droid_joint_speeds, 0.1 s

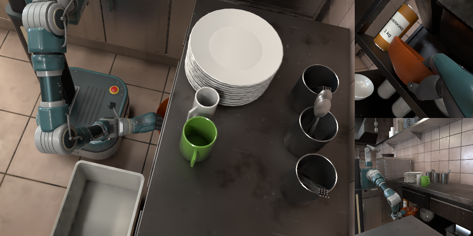R joints 22 53 -92 91 91 46 -42, 408 -151 62, 57 21 -79, 68 42 60, 0, tips 17 46 123, 20 58 124, 4 58 124, -12 58 120, -28 67 109. Torso joints 555. Camera 505 -822 1485, -2 45 -89, 98 20 8

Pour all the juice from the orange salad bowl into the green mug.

[-0.16, 0.42, -0.22, 0.20, -0.63, 0.12, 0.41, 1.00, 0.000, 0.000, 0.000, 0.000, 0.000, 0.000, 0.000, 0.000, 0.000, 0.000, 0.000, 0.000, 0.000, 0.000, 0.000, 0.000]
